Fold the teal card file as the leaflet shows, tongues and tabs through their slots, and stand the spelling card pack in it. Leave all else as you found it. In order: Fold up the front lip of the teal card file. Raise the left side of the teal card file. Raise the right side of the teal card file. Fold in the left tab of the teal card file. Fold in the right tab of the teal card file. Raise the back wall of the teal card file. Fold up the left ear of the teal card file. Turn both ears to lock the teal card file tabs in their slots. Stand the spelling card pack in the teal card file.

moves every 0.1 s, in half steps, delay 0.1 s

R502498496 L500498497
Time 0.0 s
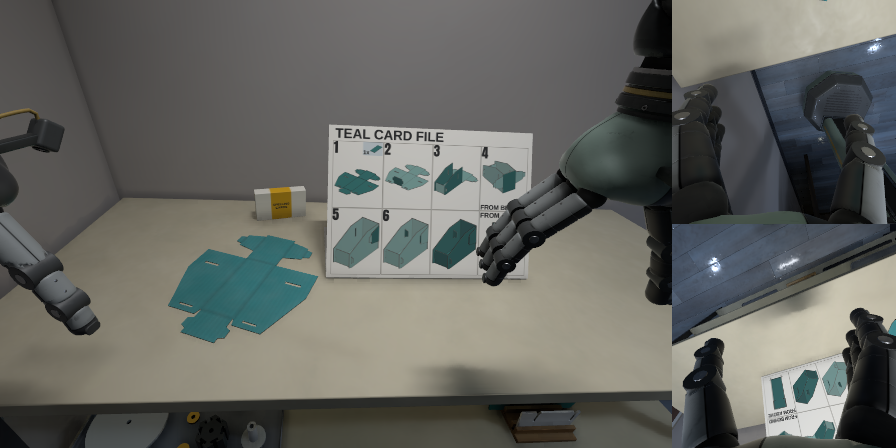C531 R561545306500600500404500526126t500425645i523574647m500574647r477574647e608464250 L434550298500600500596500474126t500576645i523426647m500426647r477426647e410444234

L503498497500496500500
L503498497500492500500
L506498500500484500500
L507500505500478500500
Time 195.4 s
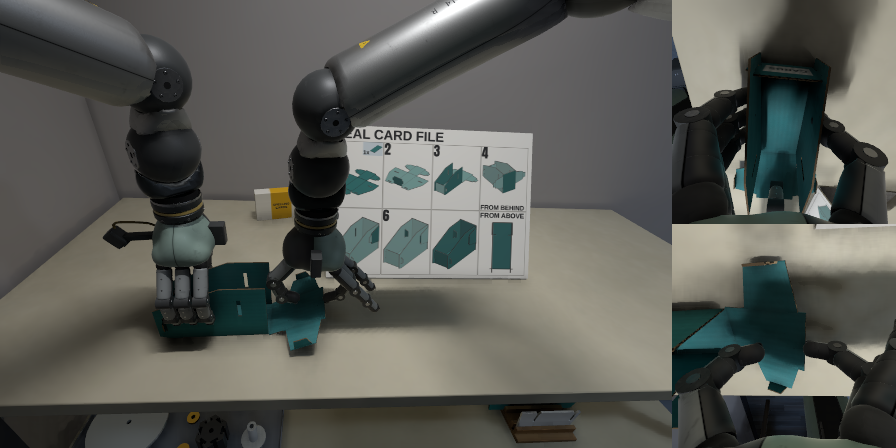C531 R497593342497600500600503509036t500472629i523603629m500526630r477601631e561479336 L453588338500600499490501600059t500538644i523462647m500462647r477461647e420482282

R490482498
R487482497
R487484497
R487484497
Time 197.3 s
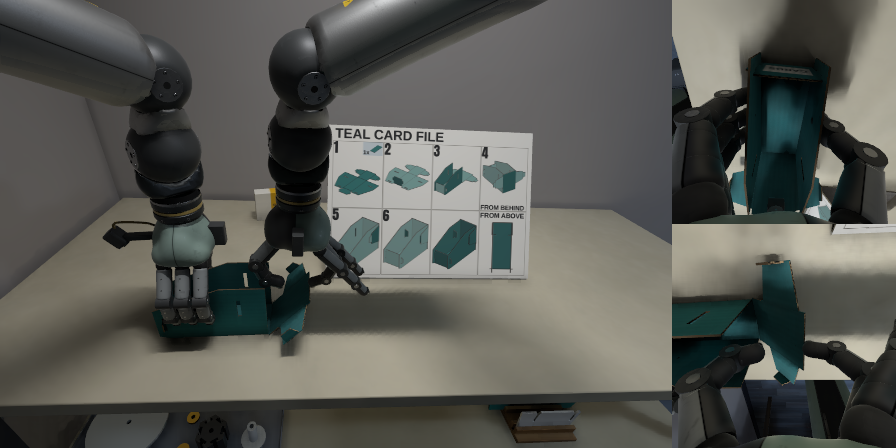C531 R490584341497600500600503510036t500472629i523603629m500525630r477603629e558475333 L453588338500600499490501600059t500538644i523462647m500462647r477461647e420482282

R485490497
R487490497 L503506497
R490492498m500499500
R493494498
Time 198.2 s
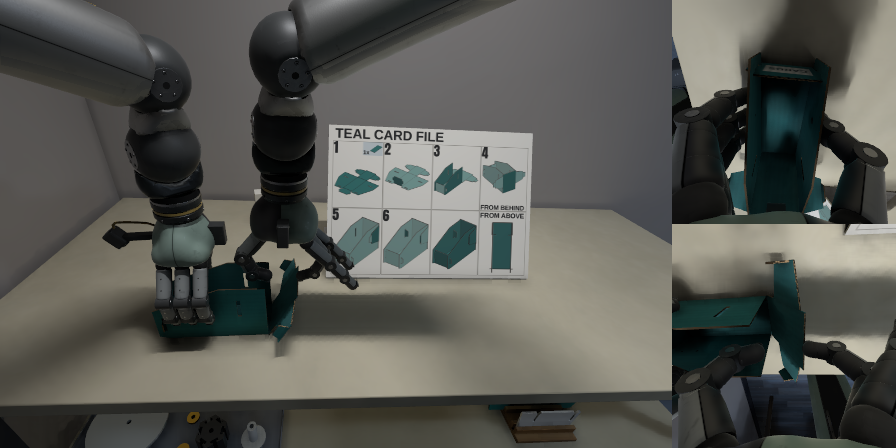C531 R486581341497600500599503510035t500472629i523603629m500525630r477603629e555474331 L453588338500600499490501600059t500538644i523462647m500462647r477461647e420482282

R516508500
R520512499
R523514499
R523516502
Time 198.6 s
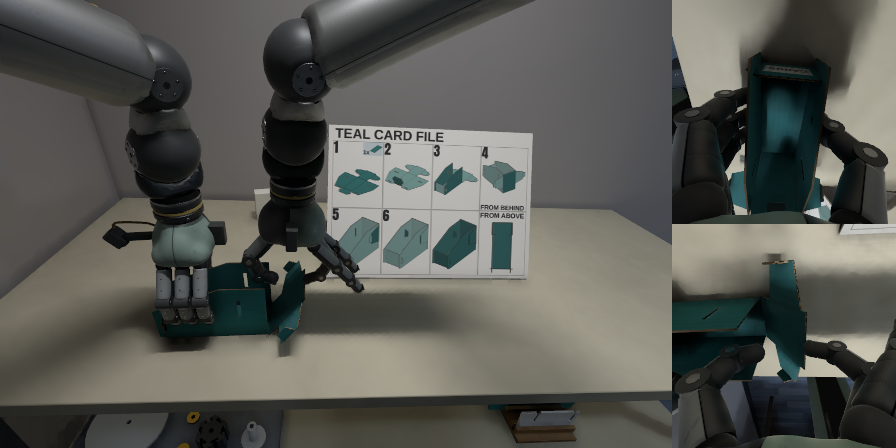C531 R490583341496600500599504510036t500472629i523603629m500526631r477603629e559474334 L453588338500600499490501600059t500538644i523462647m500462647r477461647e420482282

R524516501m500500499
R524512501m500500499
R521506500
R520502499
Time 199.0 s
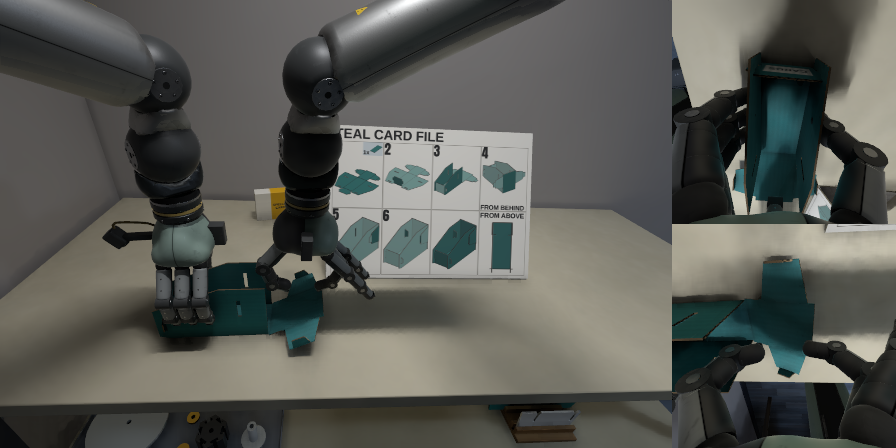C531 R494586341496600500599504510036t500472629i523603629m500526631r477603629e562475336 L453588338500600499490501600059t500538644i523462647m500462647r477461647e420482282

L503504497
R506498500
L503506497
hold
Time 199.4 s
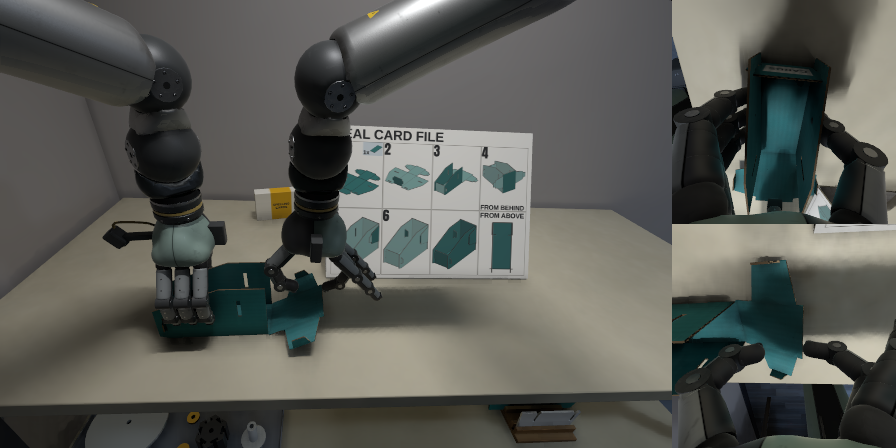C531 R496586341496600500599504510036t500472629i523603629m500526631r477603629e563475336 L453588338500600499490501600059t500538644i523462647m500462647r477461647e420482282

R503498497500502500500t500499500m500502500
R504498499500506500500t500495500m500505500
R504496499500510503500t500492503m500508503
R507494499498516504500t500489508m500510508
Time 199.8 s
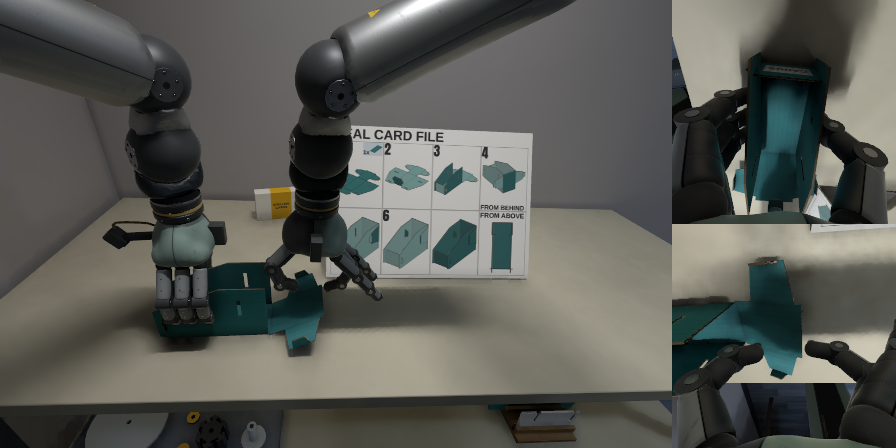C531 R496586341495600500600505505044t500469630i523603629m500530631r477603629e564475337 L453588338500600499490501600059t500538644i523462647m500462647r477461647e420482282

R508494501498522504500t500488512m500511512
R508494501497528505500t500489512m500510512 L503504497
R510492499497530505500t500490508m500511508
R511490501497532505500t500490504m500510504 L503506497
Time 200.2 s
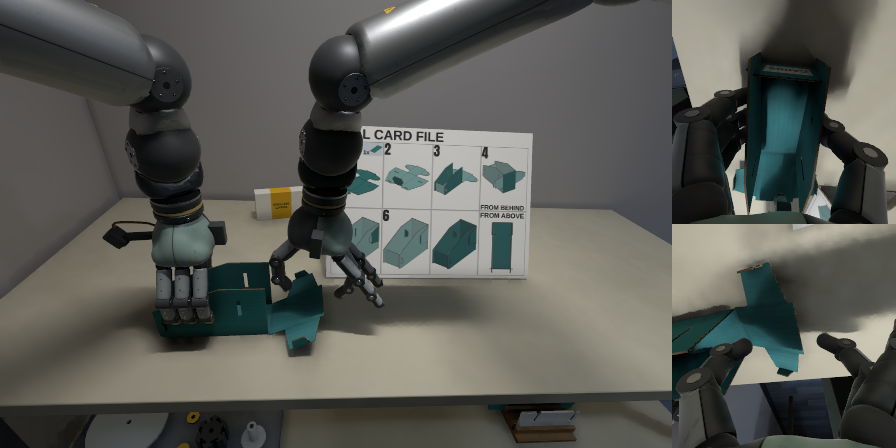C531 R498585341492600499599508486073t500454643i523603629m500545646r477603629e570477339 L453588338500600499490501600059t500538644i523462647m500462647r477461647e420482282

R510490499497532505500t500490501m500510501
R509490498498532507500t500490500m500510500 L503504497
R510492499496532508500t500493500m500507500
R510494499494530508500t500496500
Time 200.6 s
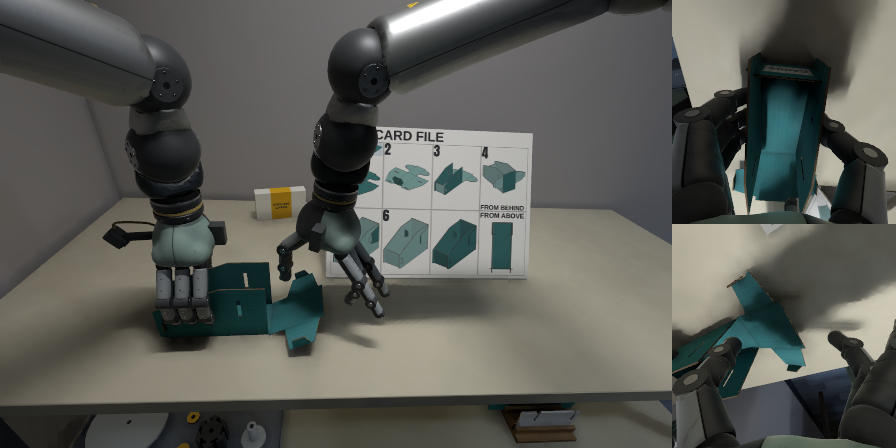C531 R499583342486599499592512462097t500442645i523603629m500557647r477603629e576478341 L453588338500600499490501600059t500538644i523462647m500462647r477461647e420482282

R508498501492528509500 L503506497
R507498499491528511500
R508498501489530512500
R510500499489528512500
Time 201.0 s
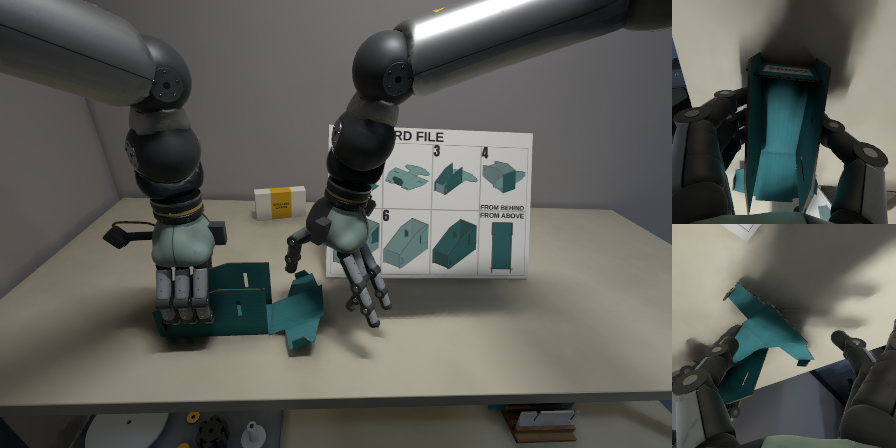C531 R501582342479598496580515442099t500441645i523603629m500558647r477603629e584482343 L453588338500600499490501600059t500538644i523462647m500462647r477461647e420482282

R507500499490528513500
R507500499490528513500e538516505
R507500499489528512500
R507500499489528512500
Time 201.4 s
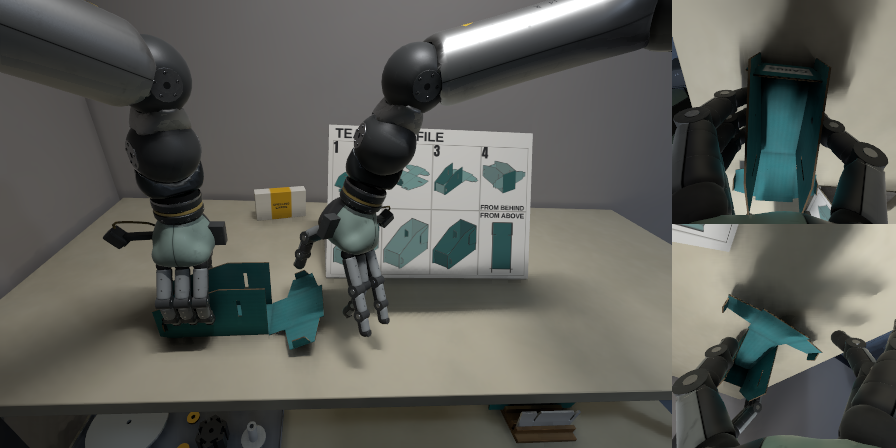C531 R502583342470595495566517427100t500441645i523603629m500558647r477603629e592485344 L453588338500600499490501600059t500538644i523462647m500462647r477461647e420482282

R507500499489528512500
R508498501489528512500
R507498499489528512500
R506498498490528513500
